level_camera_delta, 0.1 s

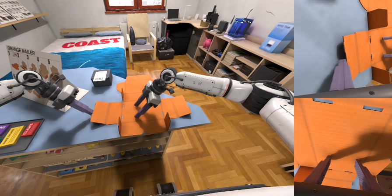R -55 447 341, -57 82 -6, 11 0 -99, 70. L -293 436 316, 53 85 6, 84 -53 9, 0. Base. Head -6 46. Camera 466, 0 72 70, 100 0 0

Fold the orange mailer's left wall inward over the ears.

R500518500500500498501 L492503486501500489500 B500500500
